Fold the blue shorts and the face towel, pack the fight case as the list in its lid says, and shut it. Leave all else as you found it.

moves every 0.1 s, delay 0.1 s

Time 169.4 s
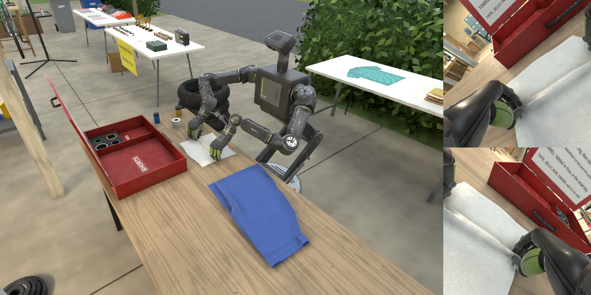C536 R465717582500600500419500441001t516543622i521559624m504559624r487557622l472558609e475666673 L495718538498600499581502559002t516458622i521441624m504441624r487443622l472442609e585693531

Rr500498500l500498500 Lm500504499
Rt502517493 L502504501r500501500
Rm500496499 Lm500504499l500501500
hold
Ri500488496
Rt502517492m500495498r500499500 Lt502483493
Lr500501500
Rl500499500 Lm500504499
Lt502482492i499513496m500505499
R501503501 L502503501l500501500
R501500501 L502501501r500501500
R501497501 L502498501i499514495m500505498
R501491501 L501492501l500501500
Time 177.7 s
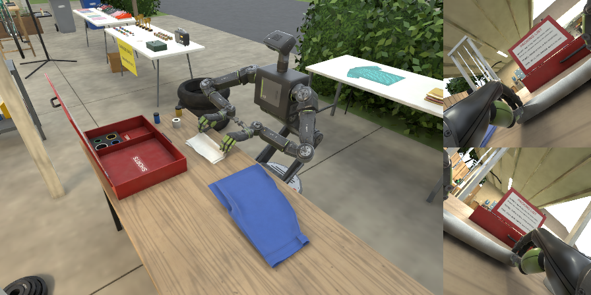C536 R474710588442569458444428459000t516545622i522560626m504557625r487552621l472554609e478681685 L504711545442570458556572541000t516456622i521440626m504441625r487447622l472445609e609708534

L501500500
hold
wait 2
R503500503 L503500502
R505501504 L505501503
R506502505 L506501504
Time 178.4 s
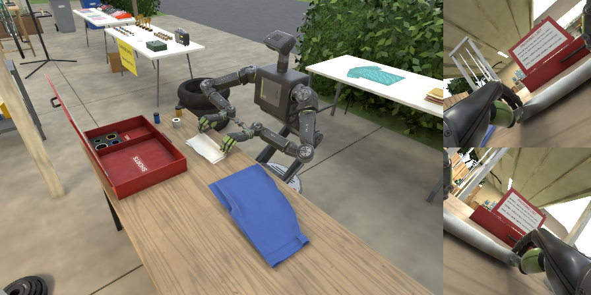C536 R474711589442569458444428459000t516545622i522560626m504557625r487552621l472554609e478682685 L505711545442569458556572541000t516456622i521440626m504441625r487447622l472445609e610709534

R506502504e500500499 L507502504
R506502504 L507502504
R506501504i498484494 L506502504t502482492
Rt501510495i499490496m500498498r500504500l500503501 Lt501490496i499510496m500503498r500497500l500497500
Rt499494500i499500498m500505499r500509500l500508501 Lt500506500i499500498m500496499r500491500l499492500
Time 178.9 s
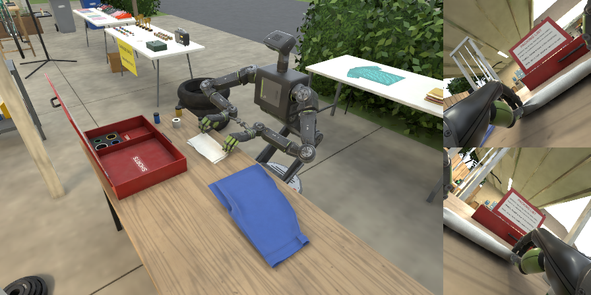C536 R477712591442569458444428459000t516545622i521560626m504557625r487552621l472555609e478683685 L508713547442569458556572541000t516456622i521440626m504441625r487447622l472445609e612710534

Rt499483502i500507499m500509500r500510500l500512500 Lt499516502i500494499m500492500r500489500l500490500
Rt499481502i500508500m500510501r500509500l500509499 Lt499519502i500493499m501492500l501488500
Rt499484502i500508501r500508500l501507499 Lt499516502i500492501r500492500l500492500
Rt500493501i500503501m500503501r500506500l501505500 Lt500506501i500497501l501495500
Rt500499500 Ll500498500
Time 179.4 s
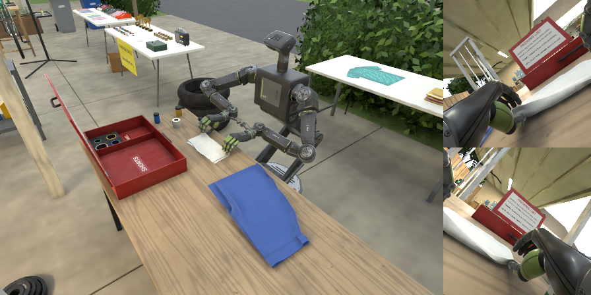C536 R477712591442569458444428459025t515527624i521567625m504567625r487564621l472566609e478683685 L508713547442569458556572541025t515473624i521433625m504433625r487435622l472432609e612710534

Ri500499500m500499500l500502500
hold
Lt500499500
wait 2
R503497502501500499500 L503497502501500498500e498496497
R506495504502500497500 L506495504502500497500e498495497
R509493505503500496500 L510493506503500496500e498496497
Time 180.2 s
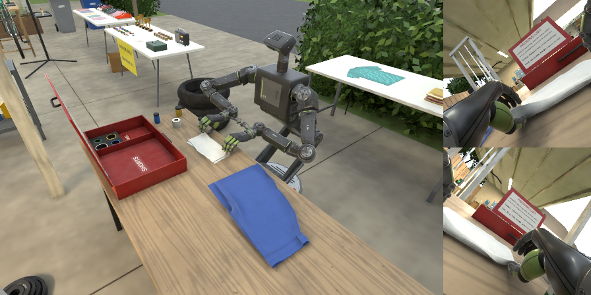C536 R478712591443571458443429458026t515526624i521567626m504567625r487568621l473570609e478682686 L509712548443571459557571542026t515474625i521433626m505432625r487432622l472430609e612709534

R510491506504500494500 L512491507504500494500
R508488503505499493500 L510488503505500492500
R505486499506498492500 L508486498506500491500
R503487496507497491500 L507486495506500491500
R502487495508496491500 L507486494506500491500
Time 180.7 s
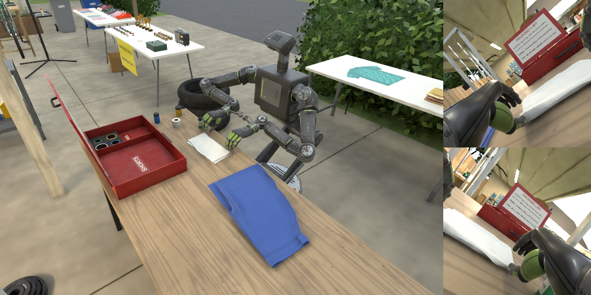C536 R482707593453581464436441451026t515526624i521567626m504567625r487568621l473570609e477677685 L514708549453581465566558548026t515474625i521433626m505432625r487432622l472430609e609705531

R502486495508496492500e495480498 L508486493506500491500
R502486496507496492500e496480498 L509486492507500491500
R502486494507496492500 L510486490507500491500
R502487494507496491500 L511486489506500491500
R501487493507496491500 L512486488506500491500
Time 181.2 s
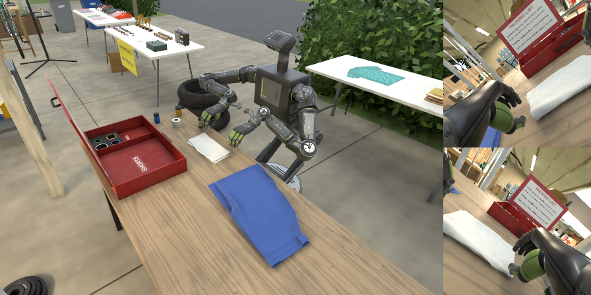C536 R483701590469591474432459439026t515526624i521567626m504567625r487568621l473570609e475667684 L519701545467592476574540554026t515474625i521433626m505432625r487432622l472430609e608697526

R500487492507496492500 L512486487507500491500
R500489492506497493500 L511488488506500492500
R500490493505497494500 L510490489505500493500
R500493495504498495500 L508492492503500495500
R500494497502499497500 L506494495502500497500
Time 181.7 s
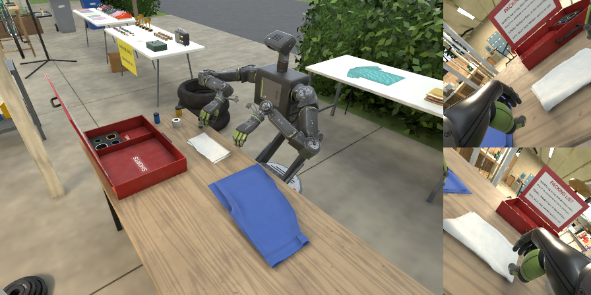C536 R484696586484597483432477431026t515526624i521567626m504567625r487568621l473570609e474662680 L525696538482597486579523557026t515474625i521433626m505432625r487432622l472430609e609691522

R500497499501499499500
L501498500
R500499501500500500500
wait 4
R500500501 L500500501
hold
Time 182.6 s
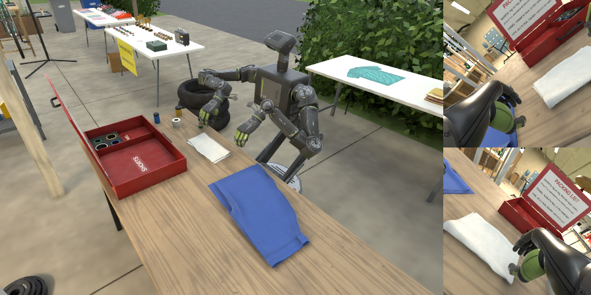C536 R483695585486598485432479430026t515526624i521567626m504567625r487568621l473570609e474661680 L526695537483598488579521557026t515474625i521433626m505432625r487432622l472430609e609690522

hold
hold
R501499499500498500500t500488500i500512500m500512500r500512500l500512500
R500499497501495500500t500482500i500518500m500517500r500517500l500518500
R500499495501492500500m500516500r500516500
R500499492501489499500
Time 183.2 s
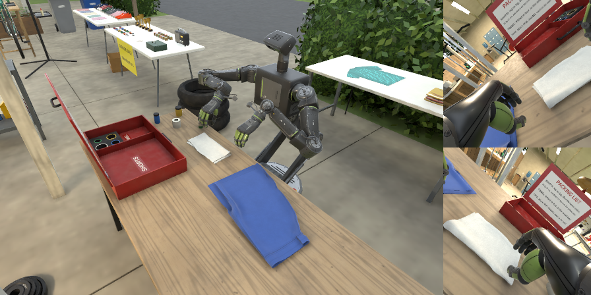C536 R483695584486598485436480426051t515514624i521580626m504580626r487581622l472584610e474661680 L526695537483598488579521557026t515474625i521433626m505432625r487432622l472430609e609690522

R499500490502486499500
R499500489503484499500e500496500
R499500489503482499500e500496499
R500501489502482500500e500497498
R500502489502483500500
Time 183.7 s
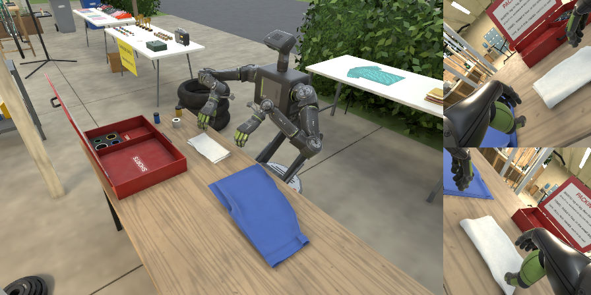C536 R483696578492599487459485410062t515508624i521585626m504585625r487586622l472588609e474660680 L526695537483598488579521557026t515474625i521433626m505432625r487432622l472430609e609690522

R499501489502483499500
R499502490502483499500
R500503490502482499500
R500503490502482499500
R500503490502483499500
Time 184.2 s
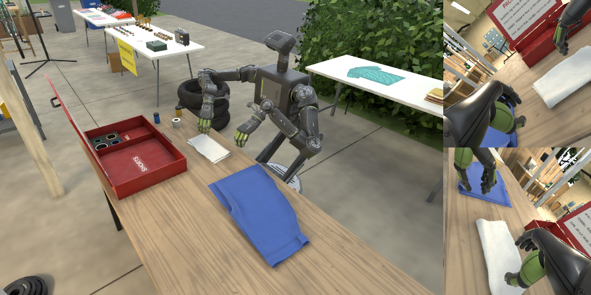C536 R483698572498599490490489401062t515508624i521585626m504585625r487586622l472588609e474660675 L526695537483598488579521557026t515474625i521433626m505432625r487432622l472430609e609690522

R499503491502483500500
R500504491502483500500
R500505492502482500500
R500506492502482500500
R500508492502483501500
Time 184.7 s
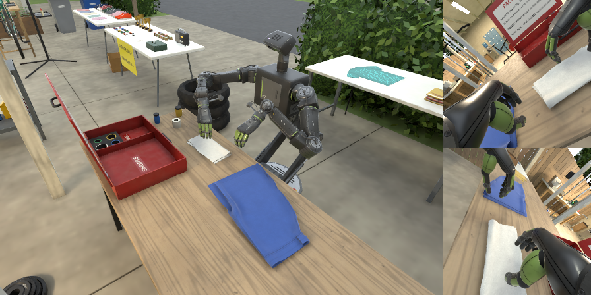C536 R482701567502600494523493403062t515508624i521585626m504585625r487586622l472588609e476663667 L526695537483598488579521557026t515474625i521433626m505432625r487432622l472430609e609690522

R500511492502483502500
R500515493502482501500
R500516494502483501500e507505477
R501514495502485501500
R501512496502487501500
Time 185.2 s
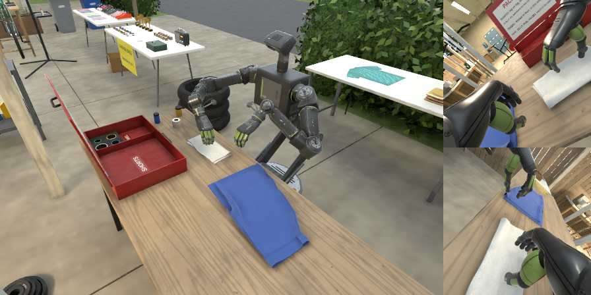C536 R482708563501600498552498415062t515508624i521585626m504585625r487586622l472588609e479667655 L526695537483598488579521557026t515474625i521433626m505432625r487432622l472430609e609690522

R501509497501491501500
R500506499500494501500
hold
R500500501500499500500
hold
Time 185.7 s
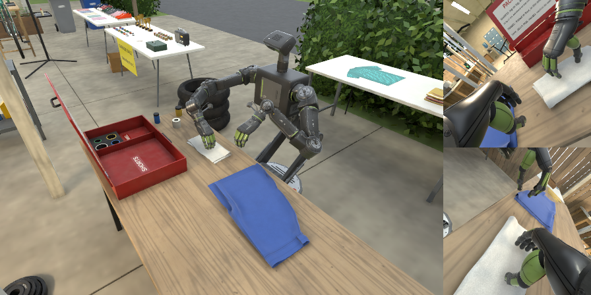C536 R482712561501600499563499422062t515508624i521585626m504585625r487586622l472588609e481668651 L526695537483598488579521557026t515474625i521433626m505432625r487432622l472430609e609690522

hold
hold
R500503501
R500507501
R501508501
R501506501
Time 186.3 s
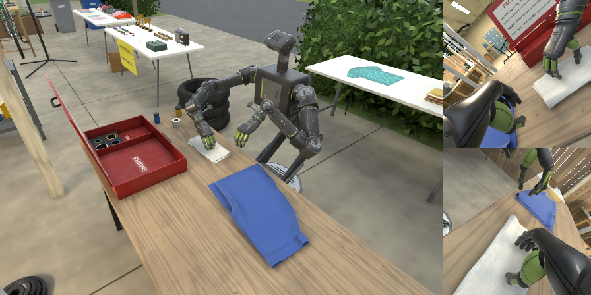C536 R482714561501600500563499422062t515508624i521585626m504585625r487586622l472588609e481669651 L526695537483598488579521557026t515474625i521433626m505432625r487432622l472430609e609690522

R501505501
R500504501
R500503502m500501500
hold
R500503501m501501500
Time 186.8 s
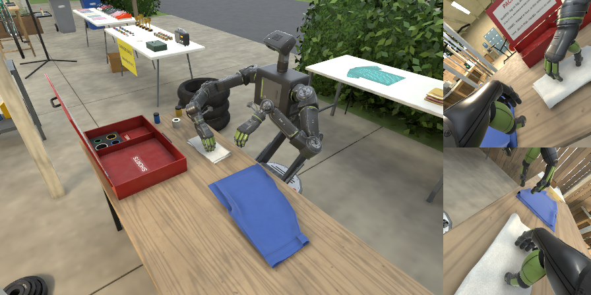C536 R482716561501600499563499422062t515508624i521585626m504585625r487586622l472588609e482670651 L526695537483598488579521557026t515474625i521433626m505432625r487432622l472430609e609690522

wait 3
Rm500502500
Ri500501499
Rt500501501
hold
Rm500502501
hold
Ri499500501
R501503502501500501500
Rt500502500i500498501m500499501r500498500l500498500
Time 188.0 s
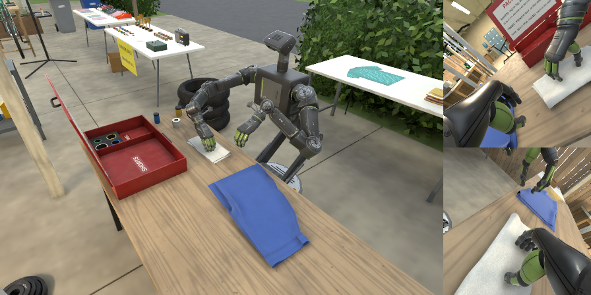C536 R482716561500600500563500422062t515508625i521585625m504585625r487586622l472588609e482670650 L526695537483598488579521557026t515474625i521433626m505432625r487432622l472430609e609690522

Rt500509499i500494500m500497500r500494500l500493500
Rt501520498i500488499m500494499
Rt502529495i500483498m500491498r500494500l500495500
Ri500484498m500490499r500493500l500495500
Rt501511498m500491500r500490500l500491500
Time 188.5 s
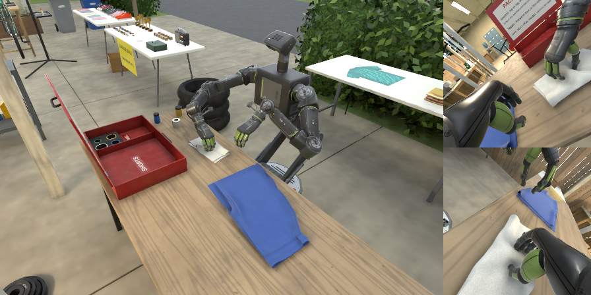C536 R482717561500600500563500422026t516533621i521571624m504576624r487578622l473580609e482670650 L526695537483598488579521557026t515474625i521433626m505432625r487432622l472430609e609690522

Rt500500501i500494500r500491500l500491500
Rt499493502i500500501m500499501r500497500l500496500
R499502502t499486503i500507501m500505501r500505500l500505500
Rt499481502i500511501m500508501r500509500l500509500
Rt499483502i500512501m500508501r500508500l500508500
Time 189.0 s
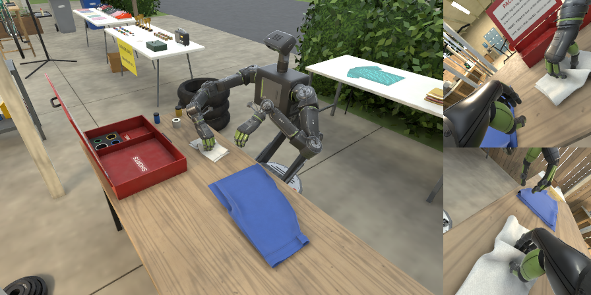C536 R482716561500600500563500422033t516525623i521572625m504575624r487575622l472577609e482670650 L526695537483598488579521557026t515474625i521433626m505432625r487432622l472430609e609690522

Rt499485501i500510501m500507501l500505500
Rt499489500i500508500m500505501
Ri500507500m500504501
Rt500499500i500502500m500502501r500497500l500497500
Rt501514499i500494500m500498500r500495500l500494500
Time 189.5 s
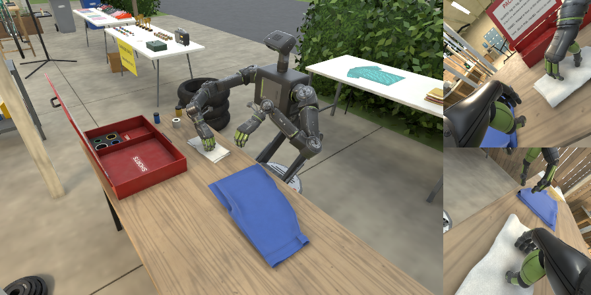C536 R482716561500600500563500422055t514511624i521581625m504580625r487579622l472582609e482670650 L526695537483598488579521557026t515474625i521433626m505432625r487432622l472430609e609690522

Rt502525497i500487499m500495499
Rt503533493i500483498m500492499
Rt502526493i500485497m500492499r500497500l500498500
Rt501512497i500490498m500493500r500494500l500495500
Rt500501501i500495499r500494500l500494500
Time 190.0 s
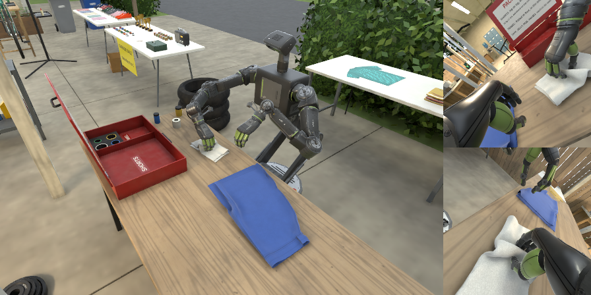C536 R482717561500600500563500422013t517541619i521567624m504571624r488572622l472575609e482670650 L526695537483598488579521558026t515474625i521433626m505432625r487432622l472430609e609690522

R500503503t499495502i500498500m500498500r500497500l500496500
Rt499487504i500503501m500501501r500502500l500502500
Rt498482504i500507501m500503501r500504500l500505500
Rt499482504i500507502m500504502r500505500
Rt499485502i500507501
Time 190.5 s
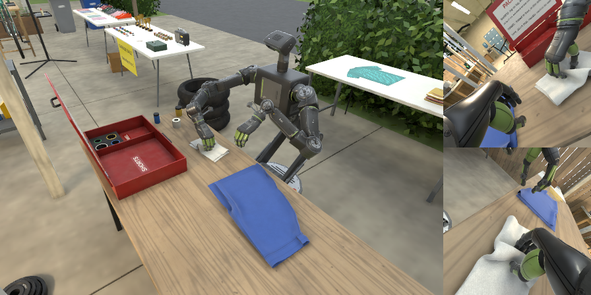C536 R482717561500600499563500422029t515527624i521570624m504571624r487572622l472575609e482670651 L526695537483598488579521557026t515474625i521433626m505432625r487432622l472430609e609690522

Rt500488501i500506501m500503501
Rt500490501i500506501m500503501
Rt500498501i500503501m500502501r500495500l500496500
R500503501t501511499i500497500m500499500r500493500l500494500
Rt502522495i500491498m500496499r500494500
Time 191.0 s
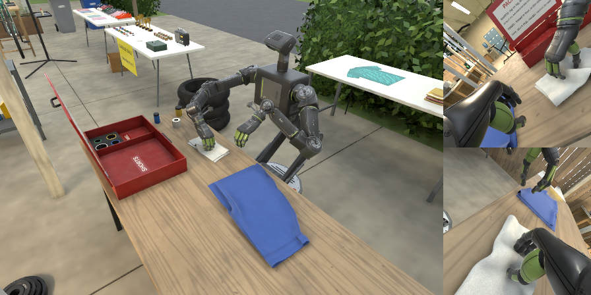C536 R482716561500600500563500422039t515519625i521573625m504573625r487571622l472572609e482670650 L526695537483598488579521557026t515474625i521433626m505432625r487432622l472430609e609690522

Rt503531491i500486497m500493498
R500503502t502525492i500487497m500493499r500498500l501498500
Rt501514496m500494499r500498500l501497500
R500502503i500491498r500497500l500497500
R500503503t500507498i500492498m500496499r500497500l500497500
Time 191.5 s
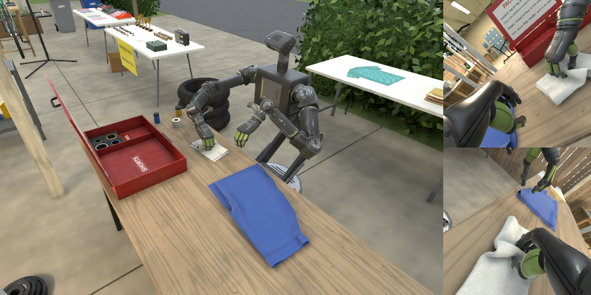C536 R482717561500600500563500422010t517541620i521565624m504566624r488566621l473567609e482670650 L526695537483598488579521557026t515474625i521433626m505432625r487432622l472430609e609690522

Rt500508497i500491498m500495499r500496500l500497500
Rt500507498m500495500l500497500
Rt501510496i500490497
Rt501514495i499488497m501494499
R499504503t501515494i499487497r500499500l500499500
Rl500499500
Rt501516493i500486496m500493498r500498500l500498500
Rr500498500l500498500
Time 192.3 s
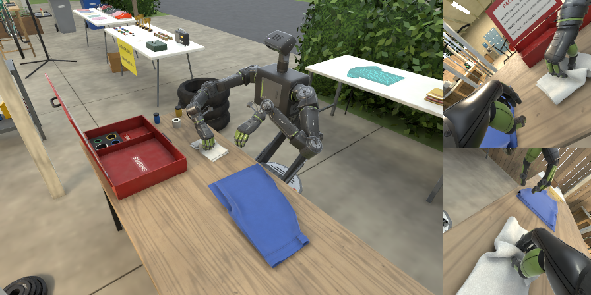C536 R482717561500600499563499422007t517541621i521564625m504563624r488560622l472562609e482671650 L526695537483598488579521557026t515474625i521433626m505432625r487432622l472430609e609690522

R499503503t501517493i500486495r500498500
Ri499485495m500493498r500498500l500499500
Rl500499500
Rt501517492
Rr500499500l500499500
Rt502518492
hold
Rm501493498r500499500
Ri500484495
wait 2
R500498502m500492497r500499500l501499500
R499496503
R499491502
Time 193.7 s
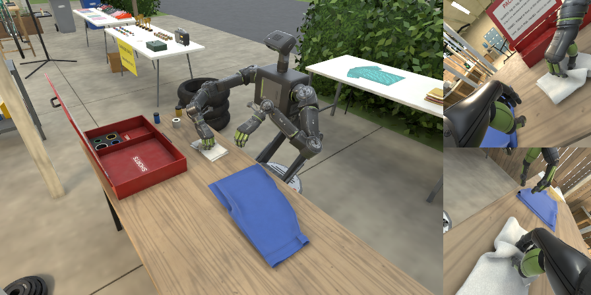C536 R482716561500600500563500422006t517541622i521563625m504562625r487558622l472560609e482670650 L526695537483598488579521557026t515474625i521433626m505432625r487432622l472430609e609690522

R500483502
R501476502
R500473502t501519492
R499471500501502500500
R499471500501505500500r500499500
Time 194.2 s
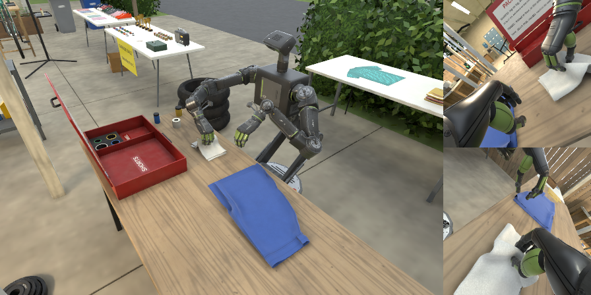C536 R482706561500600500563501422006t517541622i521563625m504562625r487558622l473559609e481664650 L526695537483598488579521557026t515474625i521433626m505432625r487432622l472430609e609690522

R498470499500506500500i500484494l500499500
R496470499500507500500t502519491m500492497e499481499
R496474499500508500500i499484495
R495479499500509500500
R495484499499512500500i499484495
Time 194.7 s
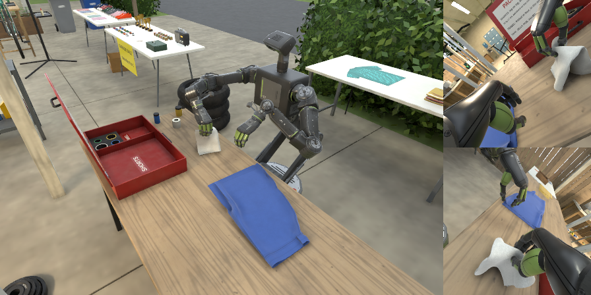C536 R480691560500600501552501415006t516541622i521563625m504562625r487557622l473558609e480656650 L526695537483598488579521557026t515474625i521433626m505432625r487432622l472430609e609690522

R494487499498515500500t502520491r500499500
R493490500498517500500i499484494m501491497l500499500
R492491500499518500500i499484494r500498499
R491492500499518500500
R491492500499518500500
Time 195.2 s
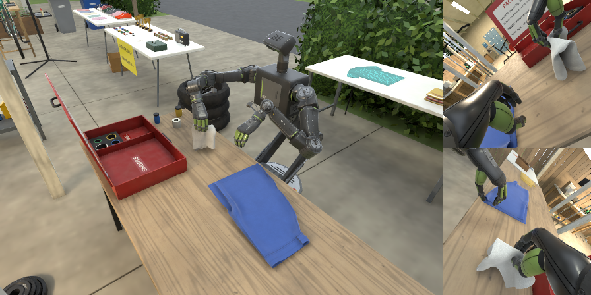C536 R476686559500600500528499404006t514541622i521562625m504562625r487557622l473558609e479654654 L526695537483598488579521557026t515474625i521433626m505432625r487432622l472430609e609690522

R491493501499518500500i499484494r500499500
R491494501499518501500e499489507
R491496500499517501500t504521490
R492497500499517500500
R492497500498518500500
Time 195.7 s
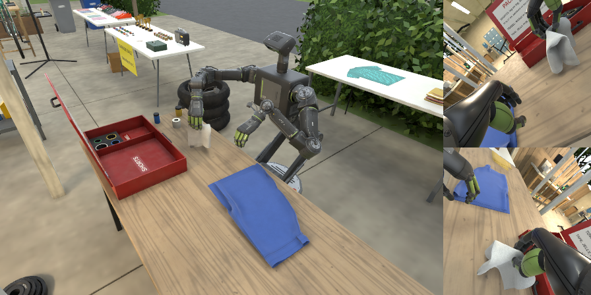C536 R471683559499600498492498400006t513541622i522561625m504562626r487556622l473557609e478649658 L526695537483598488579521557026t515474625i521433626m505432625r487432622l472430609e609691522

R492498501498518501500m500490496
R493499501498518502500t506521491
R493499500497518502500
R493499500497517502500l500499500
R493498500498517501500
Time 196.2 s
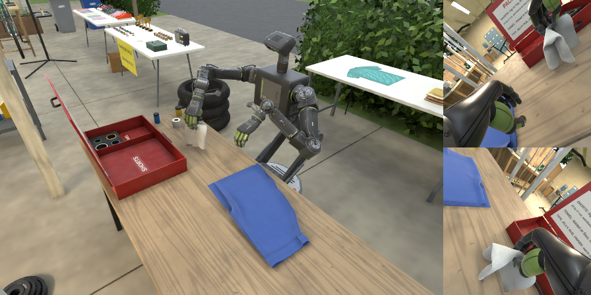C536 R467683558496600495462494408005t511541622i522560625m504562626r487556622l473557609e478646659 L526695537483598488579521557026t515474625i521433626m505432625r487432622l472430609e609691522

R494499500498518501500i499485495r500498499
R493499501498518502500e502494494
R493500501498518502500t507522491e503493493
R494499500498517501500t507522490m500489496
R495500500498515501500i498486494r501498500l500499500
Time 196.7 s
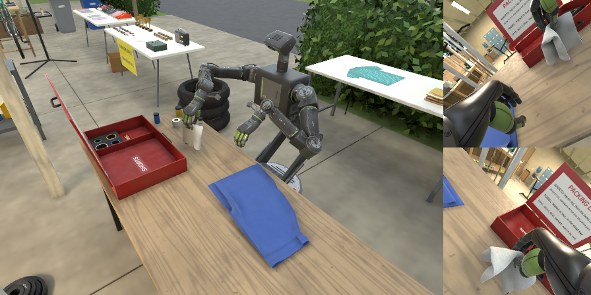C536 R462683558491599493432489427005t510541622i522559625m504562626r487556622l473556609e479643656 L526695537483598488579521558026t515474625i521433626m505432625r487432622l472430609e609690522

R495498500498513501500t508523490r501497500
R497499501499510501500
R498499502499506501500i498486494
R499499502500503501500m501488495
R500500501
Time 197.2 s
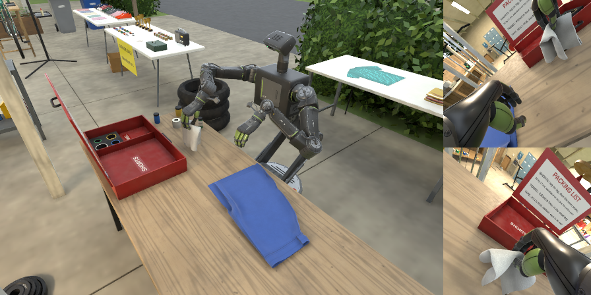C536 R460683558488599492420486441004t509541622i521558625m504562626r487556623l473555609e480643653 L526695537483598488579521557026t515474625i521433626m505432625r487432622l472430609e609690522

hold
hold
hold
hold
hold
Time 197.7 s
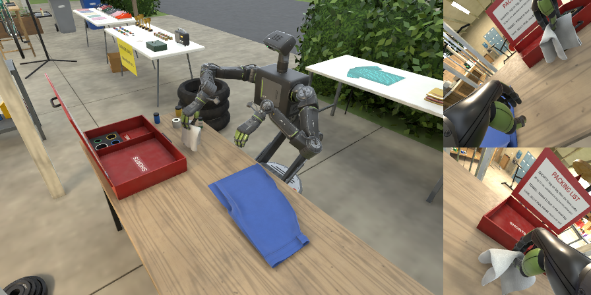C536 R460684557488599493420486442004t509541622i521558625m505562626r487556623l473555609e481643653 L526695537483598488579521557026t515474625i521433626m505432625r487432622l472430609e609690522

hold
hold
hold
hold
hold
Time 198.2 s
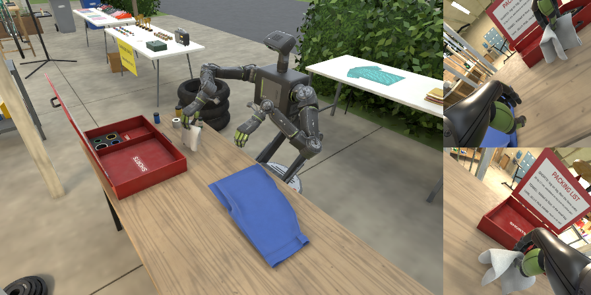C536 R460684557488599493420486441004t509541622i521558625m505562626r487556623l473555609e481643653 L526695537483598488579521557026t515474625i521433626m505432625r487432622l472430609e609690522

hold
hold
R502498503500500499500
R505498506501500498500
R508498509501500497500
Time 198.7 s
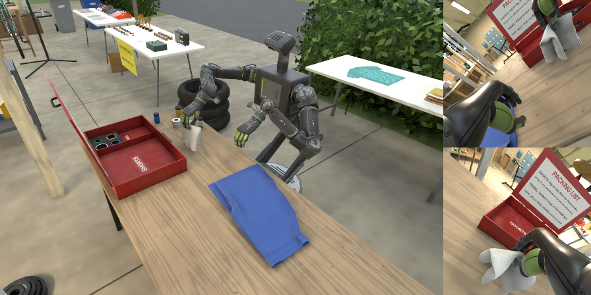C536 R461683558490599494420488441004t509541622i521558625m505562626r487556623l473555609e480643654 L526695537483598488579521557026t515474625i521433626m505432625r487432622l472430609e609690522

R510498511502501496500
R512498513503501496500
R515498515503500495500
R516498516503500495500e498495508
R516498516504500494500e499494507
